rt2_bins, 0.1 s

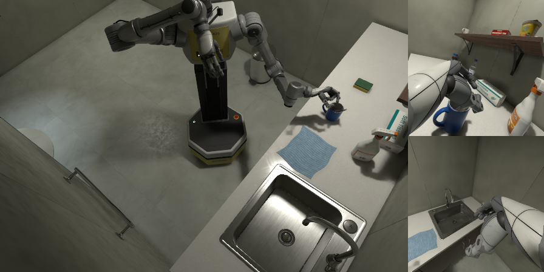R 504 32 591, 15 42 -89, 98 -21 6, 81, tips 11 2 134, 25 99 135, 6 100 135, -11 100 131. L 472 647 180, 68 58 -45, 50 -81 -30, 6, tips 17 -35 123, 18 -67 124, 7 -47 80, -11 -43 71. Camera 1324 -29 1404, -52 -4 -86, 7 99 -9

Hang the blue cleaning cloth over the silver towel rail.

0 131 121 124 141 125 122 76 128 130 128 128 127 128 128 127 128 128 127 128 133 120 130 130 136 117 240 128 128 128 128 128 128 128 128 128 128 128 128
